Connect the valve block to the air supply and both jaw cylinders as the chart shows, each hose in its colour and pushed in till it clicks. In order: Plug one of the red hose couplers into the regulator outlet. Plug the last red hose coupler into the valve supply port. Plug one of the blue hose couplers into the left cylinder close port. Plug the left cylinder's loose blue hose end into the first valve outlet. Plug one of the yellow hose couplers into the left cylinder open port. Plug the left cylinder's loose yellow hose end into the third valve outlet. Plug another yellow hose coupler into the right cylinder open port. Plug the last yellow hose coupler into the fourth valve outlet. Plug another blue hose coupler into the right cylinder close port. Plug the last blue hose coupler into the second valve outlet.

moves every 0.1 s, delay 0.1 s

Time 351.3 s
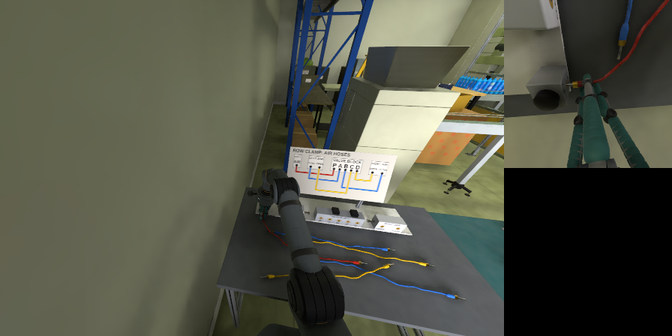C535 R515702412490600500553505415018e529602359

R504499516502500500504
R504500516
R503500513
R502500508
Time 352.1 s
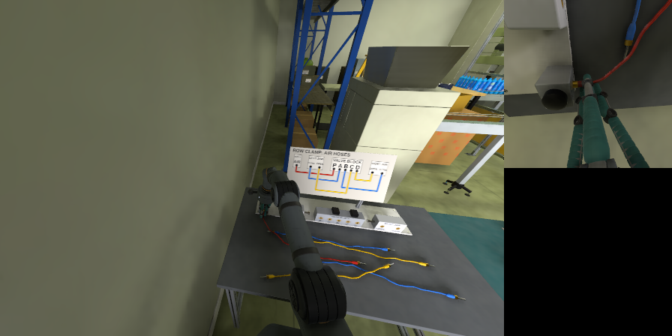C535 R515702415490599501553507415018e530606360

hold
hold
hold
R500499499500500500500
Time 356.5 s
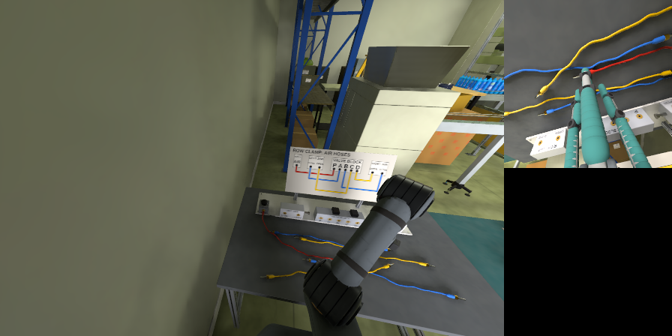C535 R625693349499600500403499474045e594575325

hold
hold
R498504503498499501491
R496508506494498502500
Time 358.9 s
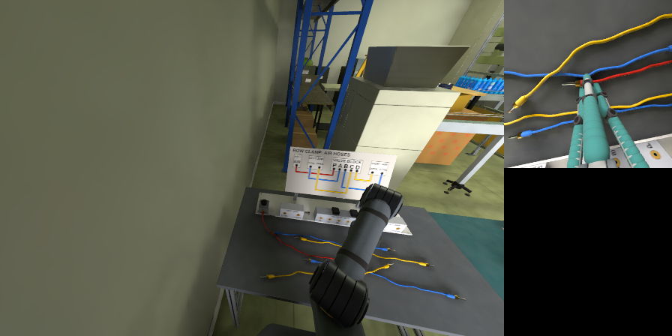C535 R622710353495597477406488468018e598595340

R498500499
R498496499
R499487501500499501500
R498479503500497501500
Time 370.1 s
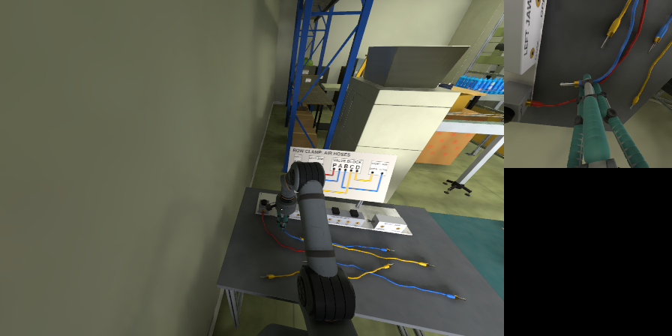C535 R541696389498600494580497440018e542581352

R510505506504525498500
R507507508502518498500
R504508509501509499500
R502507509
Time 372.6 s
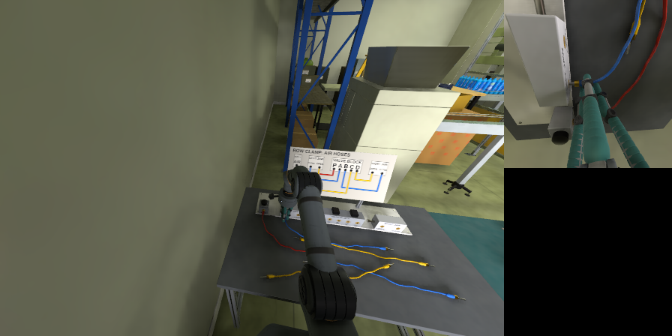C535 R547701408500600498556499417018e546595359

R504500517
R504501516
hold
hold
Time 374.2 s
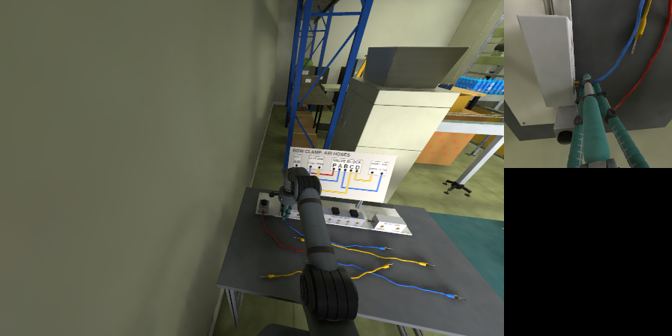C535 R548701411499600497556498417018e547600360

R502500506
R501499503
hold
R501499503
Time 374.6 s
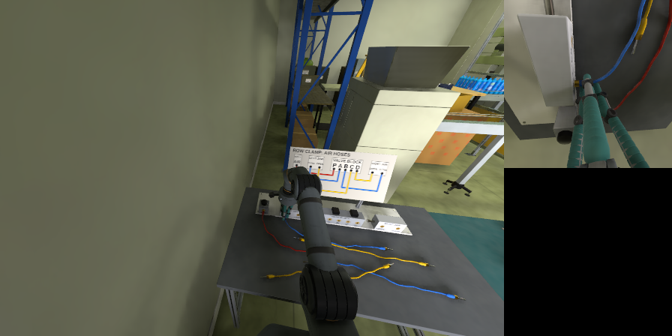C535 R548701410500600499556499417018e547599359

hold
hold
R500500500500500500500
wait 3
R500500500500500500515
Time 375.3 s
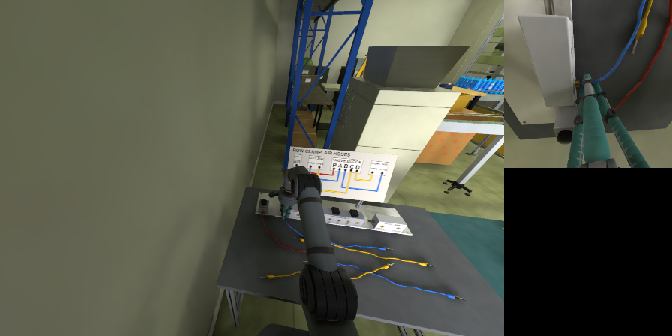C535 R547701410499600499556499417018e547598359

R500500500500500500512
hold
hold
R501498499
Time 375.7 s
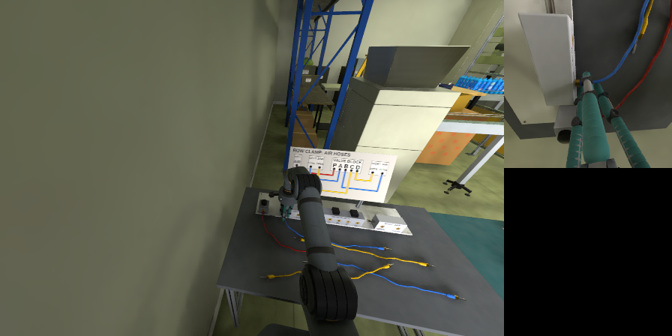C535 R547701410499600499556499417030e547598359

R501492500
R503481500501501499515
R505467497501502499500
R512463491500507500500
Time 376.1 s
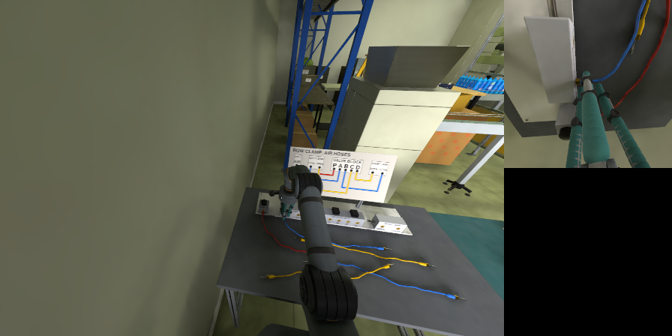C535 R548697410500600500556500417031e547595358

R528473484499517500500
R542486479499526500500
R549495477499532501500
R550500476499534500500
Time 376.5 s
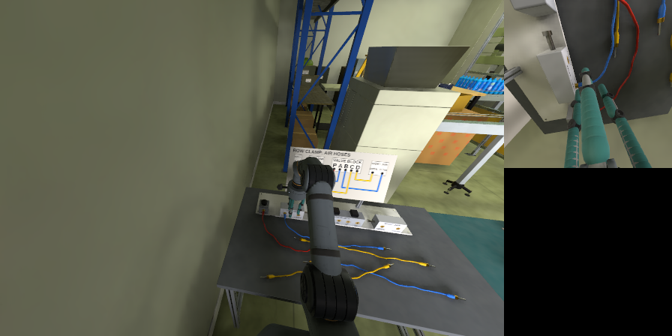C535 R559685404500600500534500406045e553583352

R550502477499534500500
R549502478500533500500
R549501477499533500500
R549499477499534499500
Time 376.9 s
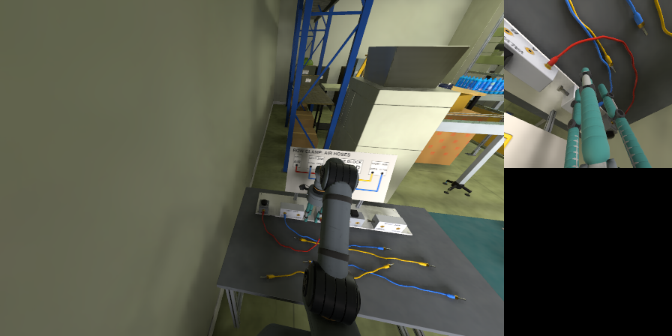C535 R581686394499600500483500401045e566579347

R549500476500534499500
R548501476500534500500
R548503477499534500500
R547506479499533499500
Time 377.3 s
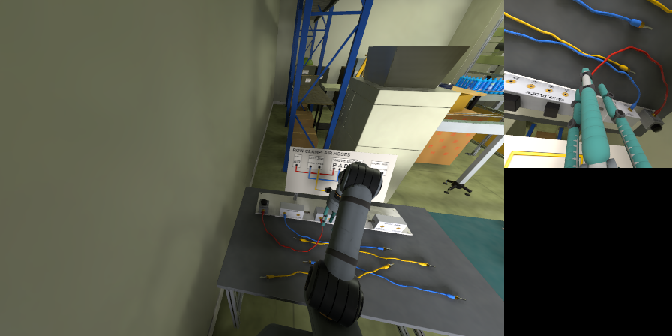C535 R603686384499600500436500423045e579578342

R541510482500532499500
R532511486500529500500
R520509490500522500500
R511506494500514499500
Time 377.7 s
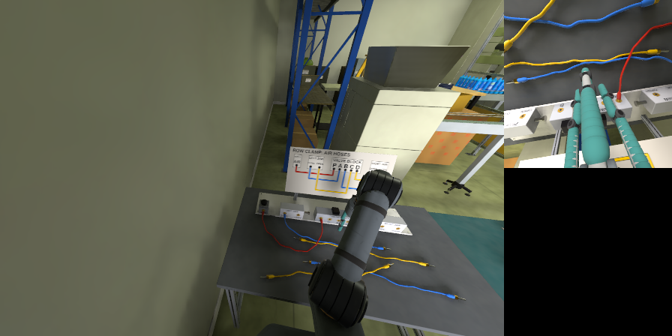C535 R621689376499600500407499463045e590582338

R503502499500506499500
R500500500
hold
hold
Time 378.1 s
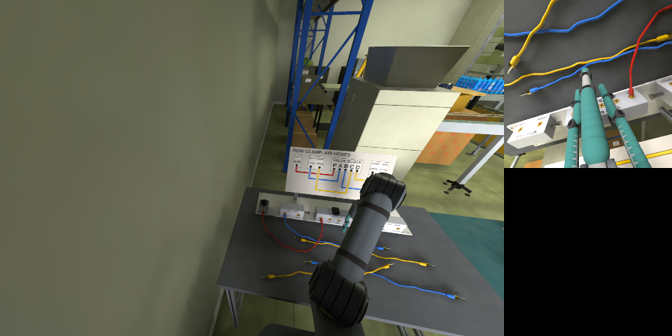C535 R624691374499600500403499475045e592583337

B500498500
B500488500
B500474500
B500460500
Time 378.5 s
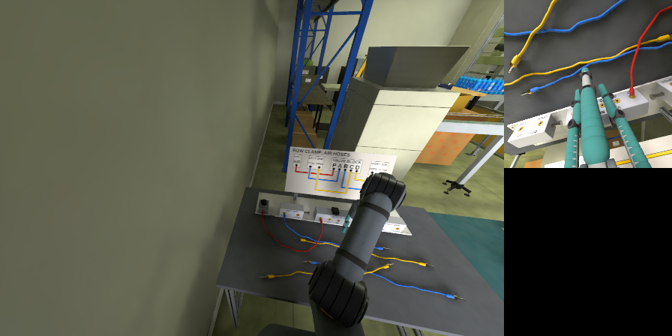C535 R624690374500600500403500475045e593583337

B499450500
B499443500
B500442500
B500447500
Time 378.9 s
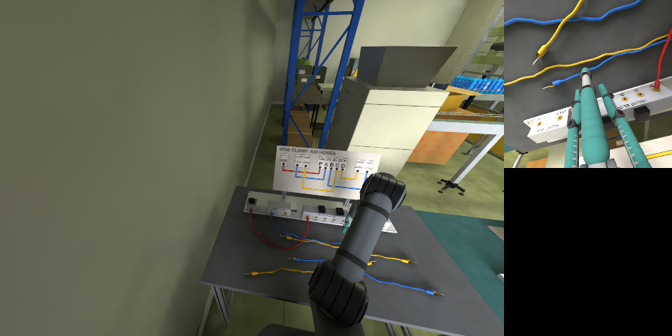C535 R624691374500600500403500475045e592583338

B500455500
B500466500
B500480500
hold
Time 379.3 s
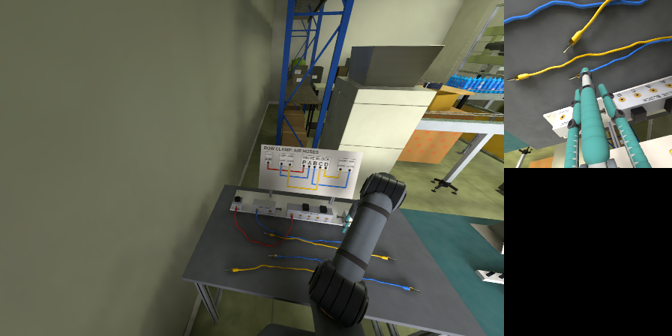C535 R623691374499600500403499475045e591584338

hold
hold
hold
hold
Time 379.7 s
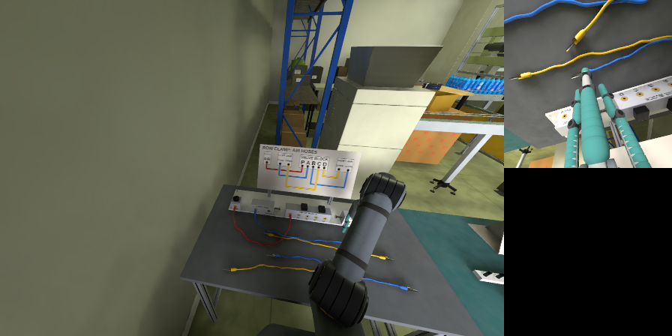C535 R624691374499600500403500475045e593583337

hold
hold
hold
hold
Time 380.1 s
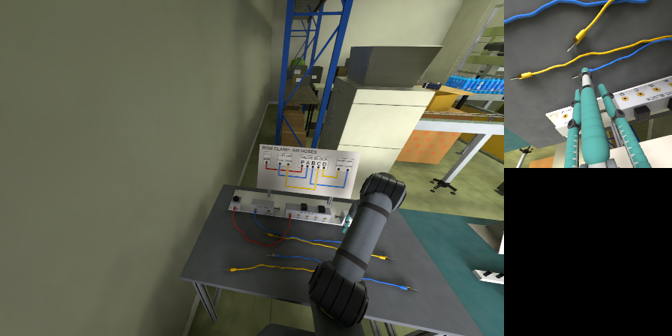C535 R624691374499600500403500475045e592583337

hold
R499505501500499500500
R498510503500497500500
R496517506500495500500
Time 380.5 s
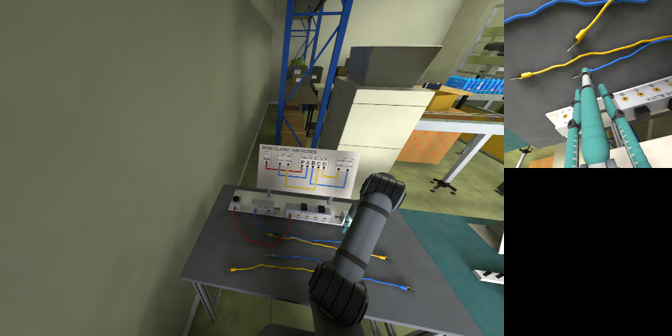C535 R624692375499600500403499474045e592584338

R496522506500494500500
R497525504500494500500
R498525503501495500500
R499523502501497500500
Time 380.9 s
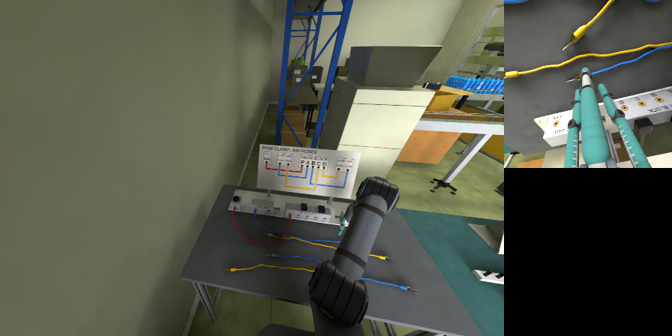C535 R622701377499600500406499466045e593590341

R499519501
R500513500
R501508500
hold
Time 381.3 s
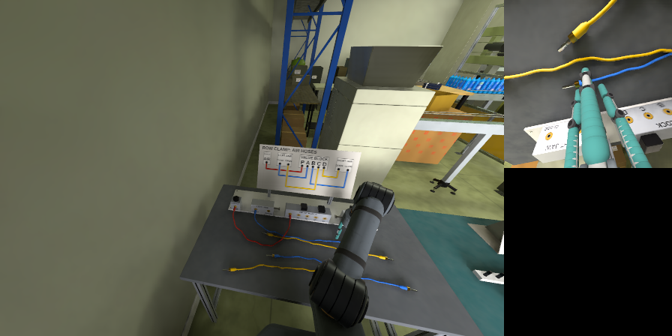C535 R622709377499600500407499464045e594596343

R500501500
hold
R500500500500500500468
hold
hold
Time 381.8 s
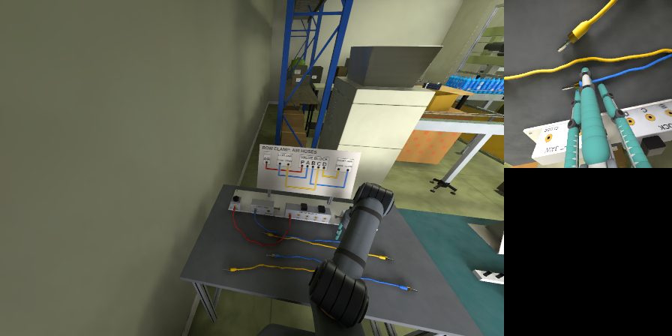C535 R622710377499600500407499464044e595597343

hold
hold
hold
hold
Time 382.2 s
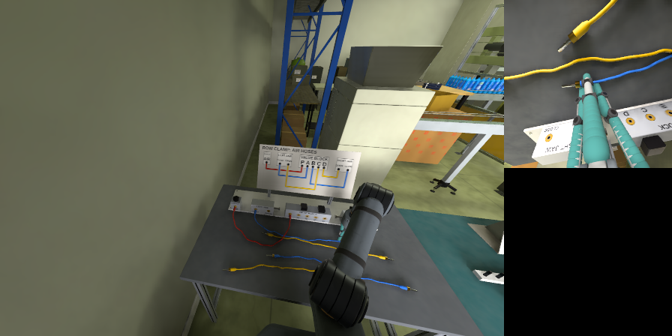C535 R622710377499600500407499464020e595597343

hold
hold
R500500500500500500491
hold
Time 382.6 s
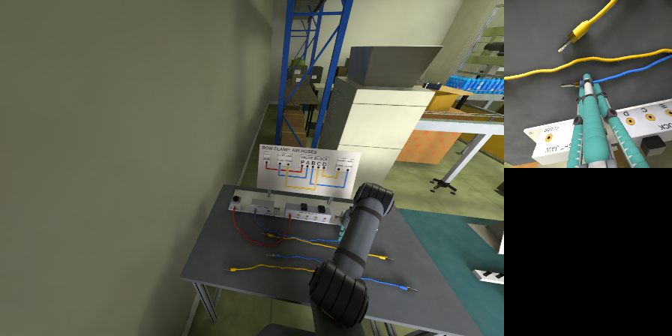C535 R622710377499600500407499464019e595597343

hold
hold
hold
R499496500
R499491500
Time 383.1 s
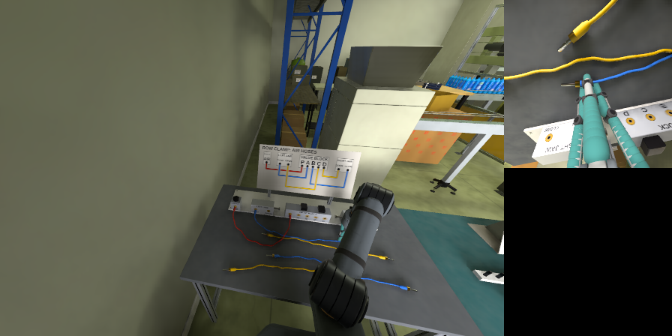C535 R622710377499600500407499464018e595597343

R496483500500498500500
R492476500500495500500
R485475501499487500500
R479479502499478500500
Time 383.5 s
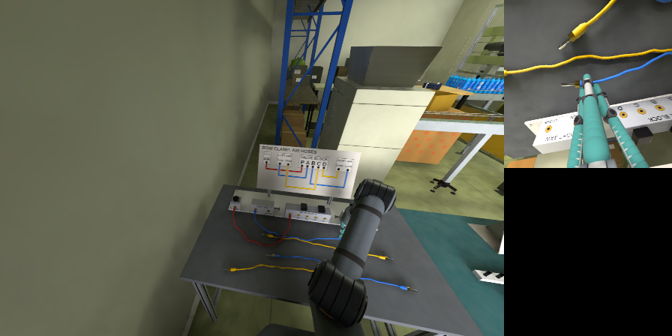C535 R620703377499600501408500461018e592591341

R472486504499473500500
R469491505499471500500
R469496506500469500500
R468499506500469501500
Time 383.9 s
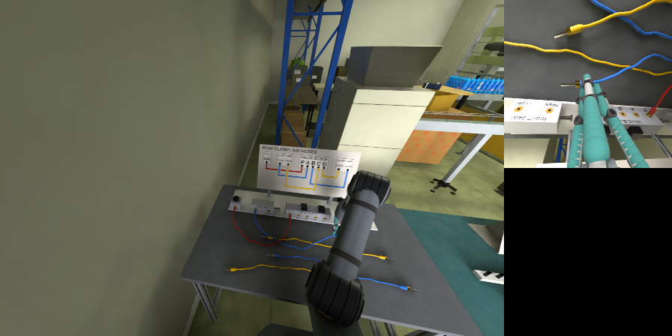C535 R609696379500600500430500429018e584583342

R468500505500470501500
R468500504500470500500
R467500505500469500500
R467500506499469501500
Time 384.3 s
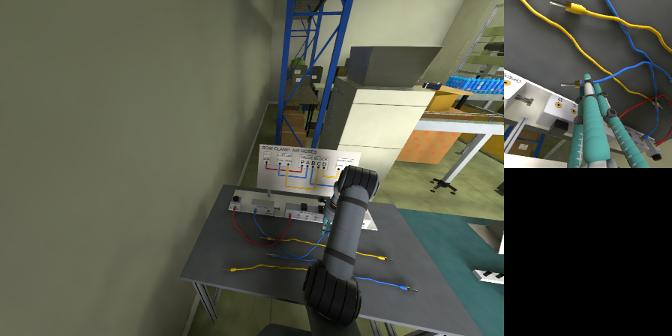C535 R595696381500600500470500405018e575580344

R467500506499470501500
R468501506500470501500
R467501506501470500500
R467501507500471500500
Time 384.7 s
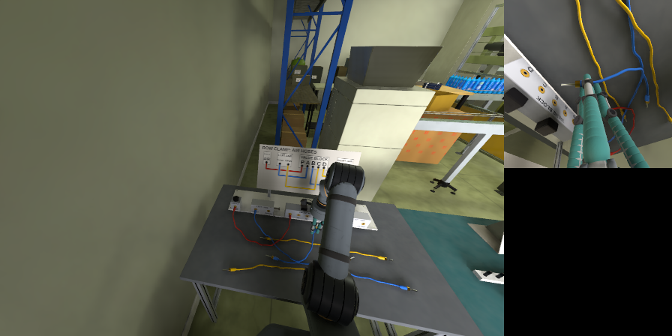C535 R580696384499600499517499401018e567579346

R469503509500475500500
R473506511500481501500
R484509516500490501500
R495511519
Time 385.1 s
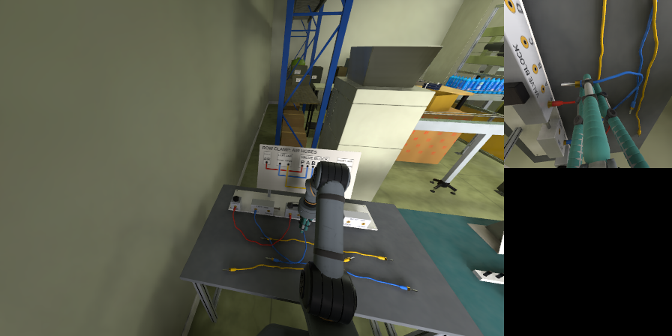C535 R567697387500600499553500415018e558580349

R501509518
R502506516
R501502511
R501501506501500500500
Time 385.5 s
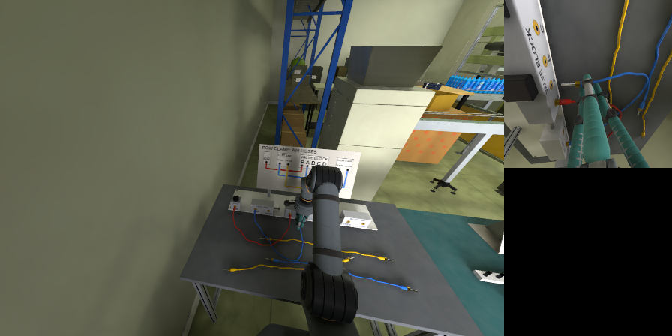C535 R565701395499600499555499416018e558587353

hold
hold
R500499500500500500504
hold
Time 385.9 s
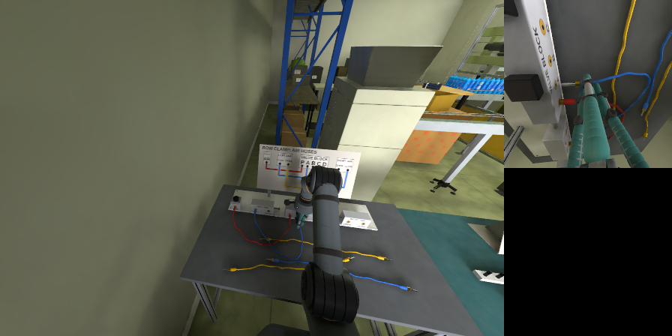C535 R566701397499600500555500416018e558588354

R500500500
hold
hold
hold
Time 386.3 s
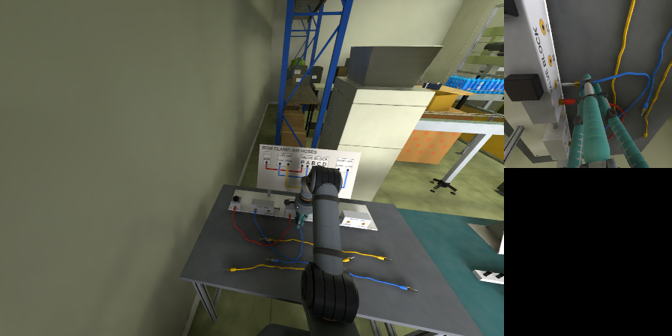C535 R566701397499600500555500416018e558588354

R501500503500499499500
R501500506
R501500508
R501500509
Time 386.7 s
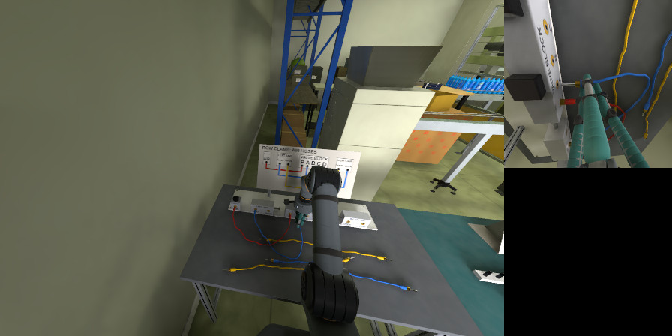C535 R566701398500600499555499417018e558589354

R502500510
R502500511
R502500513501500500500
R502501513
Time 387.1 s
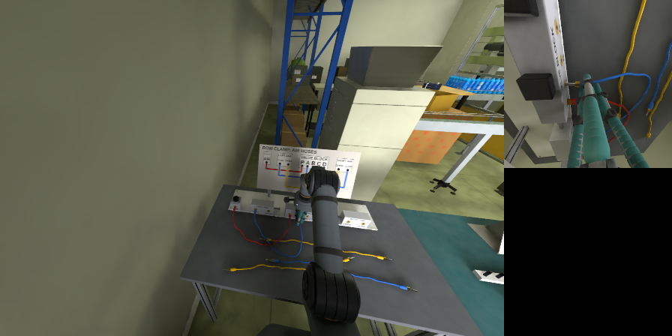C535 R567701402500600499555499417018e559592356

R502500515
R503500516
R503499519
R503499517
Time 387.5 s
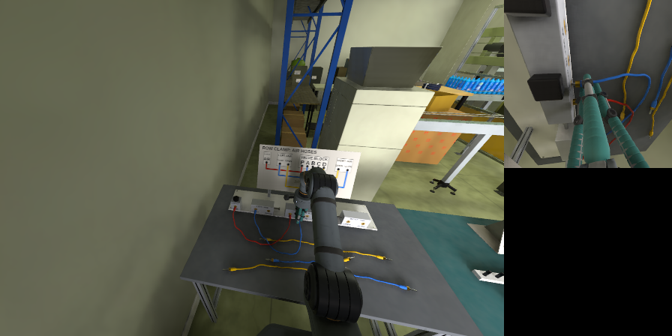C535 R567701407500600497555498416018e559598359

hold
hold
R502500507
R501500503
